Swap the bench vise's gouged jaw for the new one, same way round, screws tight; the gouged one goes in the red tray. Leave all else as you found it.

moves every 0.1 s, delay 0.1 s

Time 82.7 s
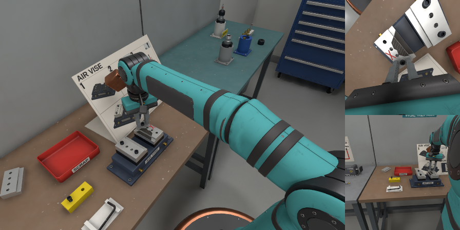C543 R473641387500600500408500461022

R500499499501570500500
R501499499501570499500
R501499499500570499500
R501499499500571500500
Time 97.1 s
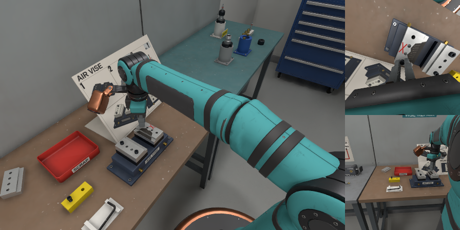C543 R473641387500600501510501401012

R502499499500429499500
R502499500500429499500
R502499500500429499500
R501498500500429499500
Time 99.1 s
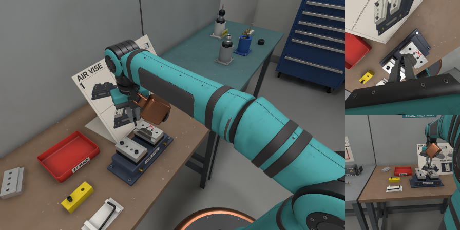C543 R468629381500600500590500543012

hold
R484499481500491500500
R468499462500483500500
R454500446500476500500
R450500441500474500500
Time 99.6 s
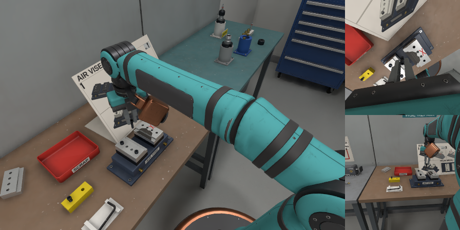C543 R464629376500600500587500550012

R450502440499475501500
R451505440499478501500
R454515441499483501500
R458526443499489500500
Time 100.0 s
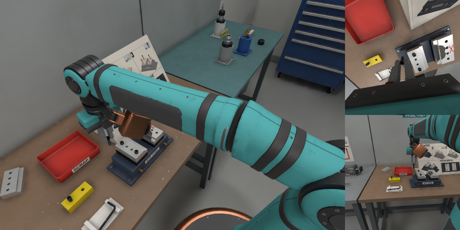C543 R447630357500600501569499572012

R462534446
R467537451
R477537465499499501500
R487534480
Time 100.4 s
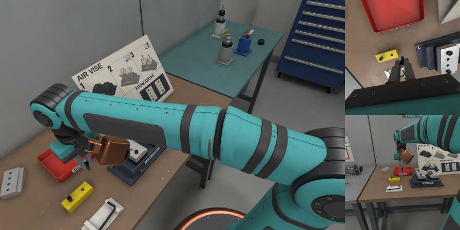C543 R434640339501600501562499578012

R496524493
hold
hold
hold
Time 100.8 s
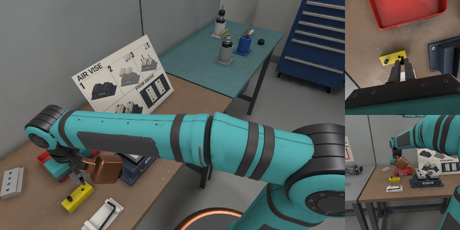C543 R430649334500600500562500579012

hold
R499500497
R498500495
R497500493
R497501493
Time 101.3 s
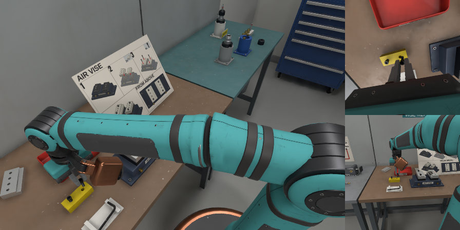C543 R430649333500600500562500579012

R498502495
R499503498
R500505499
R501507500
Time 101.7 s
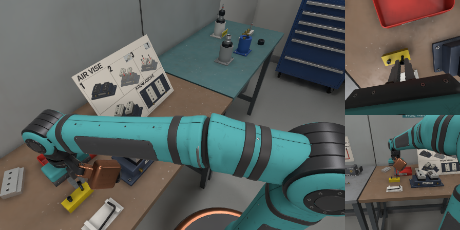C543 R429650332500600500562500579012

R501510500
R501512500
R501513500
R501511500
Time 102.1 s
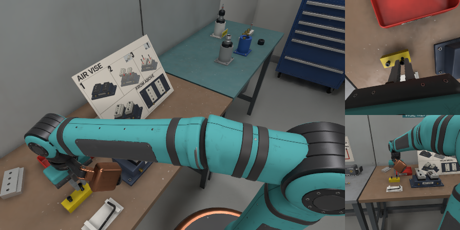C543 R429654332500600500562500579012

R501507500
hold
hold
R501500499500500500514
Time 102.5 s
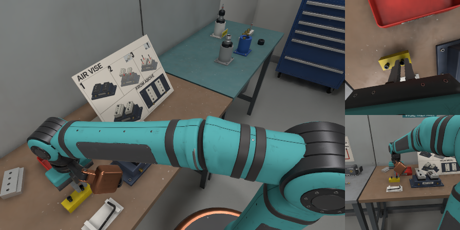C543 R429656332500600500562500579012

R501500499500500500512
hold
hold
R501496500
R501485501
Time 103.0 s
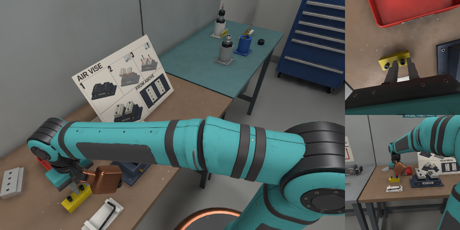C543 R429657332500600500562500579024

R503473502501503501504
R510466507502517504500
R518467513504534508505
R526471520504550513500
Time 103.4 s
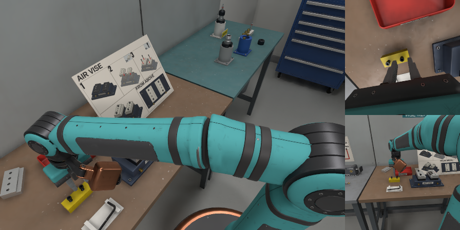C543 R429652332500600500563500578028

R531474525504559517505
R534476527502563520500
R535477527499565522506
R535476527496564525500
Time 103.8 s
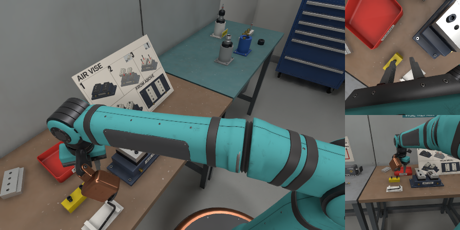C543 R439641340486598510596512524038

R536476527494564527505
R536476527491562528500
R538477528489561530507
R542481531486559532500
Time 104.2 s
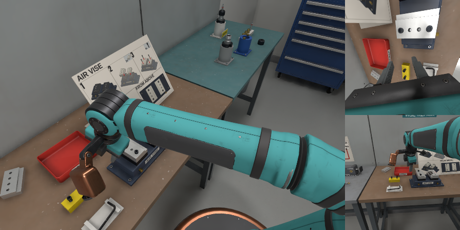C543 R450634349469593521580538453049

R547485534484557533508
R548489535483552532500
R547491534483547531500
R544493532483542529508
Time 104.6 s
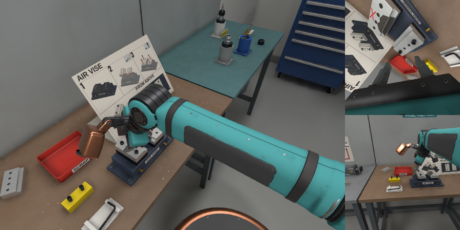C543 R462629358456585530526544414064

R541494530483538528500
R539495528483535527500
R531499528485531525500
R517510528488524520500
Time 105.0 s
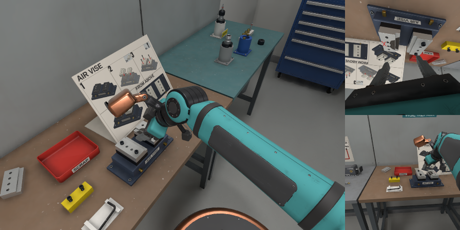C543 R478626370444573538465520409072

R504515525492516513500
R499514518495508507505
hold
R500501503500501501497
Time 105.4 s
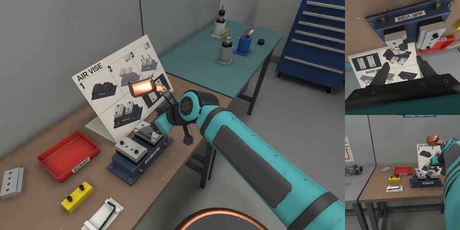C543 R482629377439567543444501417073

hold
hold
R501500500
hold
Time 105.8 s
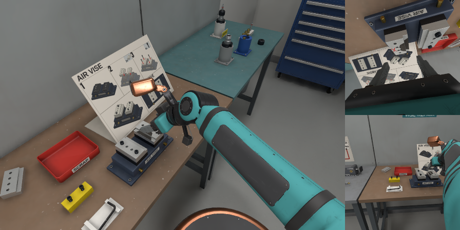C543 R482630378439567543442500418074

hold
hold
hold
R500500501
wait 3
R496513504
R491526507
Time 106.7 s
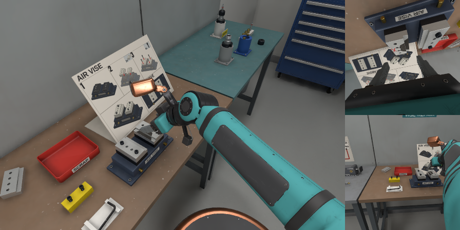C543 R482631378439567543442500418074

R488534509
R489532508
R492525506
R494519505
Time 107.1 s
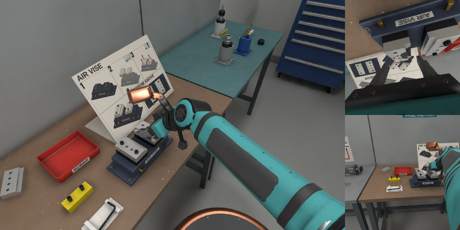C543 R478640381439567543442500418074

R496512504
R498507502
R500503501
hold
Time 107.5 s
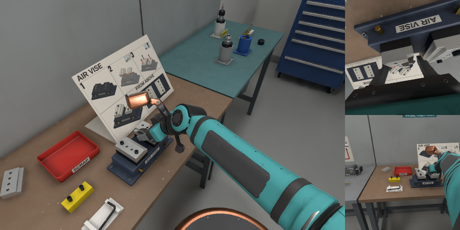C543 R477645382439567543442500418074

hold
R500499500500500500460
R500499500500500500460
R500499500500500500460
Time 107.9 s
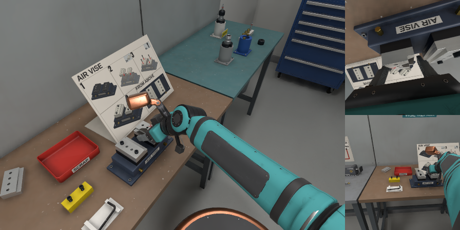C543 R477646382439567543442500418073

R501499500500500500460
R501499500500500500490
R501499500500500500490
R501499500500500500490
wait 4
R501489500
R500479500
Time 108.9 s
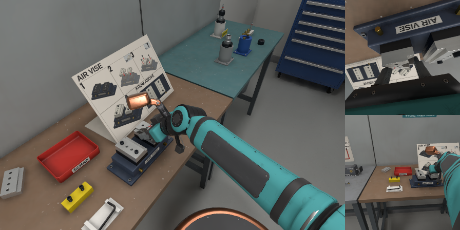C543 R477645382439567543442500418056

R497471500
R491470498
R474474496500499500500
R458480493
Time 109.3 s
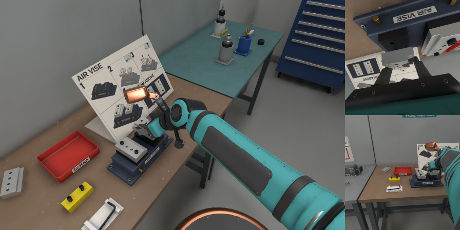C543 R476638382439567543442500418056

R461487493
R475493496
R492496497
hold
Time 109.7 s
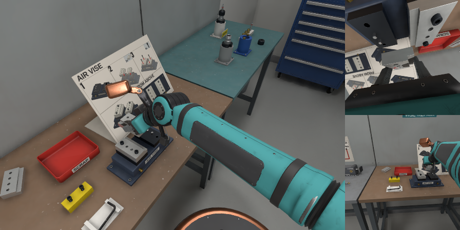C543 R464633380440567543443500418056

hold
R501499500
R490497499
R468493495
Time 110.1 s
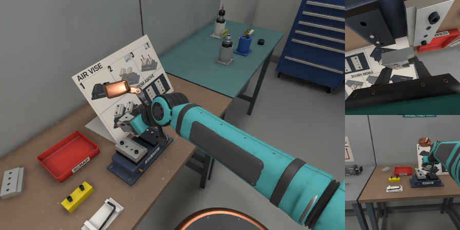C543 R464633380439567542443500418056

R445490491
R431490488500499500500
R427494487500498501500
R426502487
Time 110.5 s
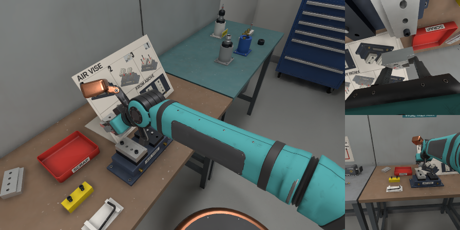C543 R446631378440567543443501418056

R427509486
R427514486500498501500
R429517487
R435521488
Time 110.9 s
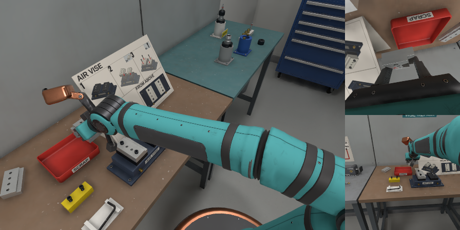C543 R425633374439567542444500417056

R448528490
R468538493
R485538496
R497527498
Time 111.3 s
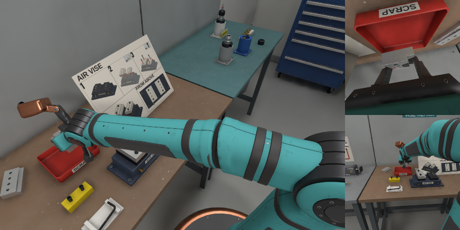C543 R405645371438567541445500417056

hold
hold
hold
R501498500
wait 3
